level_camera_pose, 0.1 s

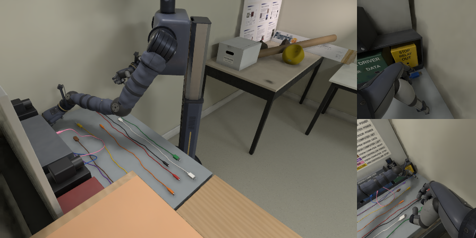R -312 625 1180, 4 50 -86, -100 0 -5, 13, tips 17 27 107, 17 67 108, 6 43 74, -10 40 66, -21 39 59. L -670 757 958, -39 86 32, 70 5 71, 72, tips 15 12 123, 15 -105 124, 6 -44 74, -10 -40 66, -21 -39 59. Base. Camera 786, 4 59 81, 100 -6 0
R422656545504550414400500495013t500500500i500500500m500500500r500500500l500500500 L333689490461586532570505571072t500500500i500500500m500500500r500500500l500500500 B500500500

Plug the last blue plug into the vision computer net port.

Rm500501499 L332690489460586532569506572072
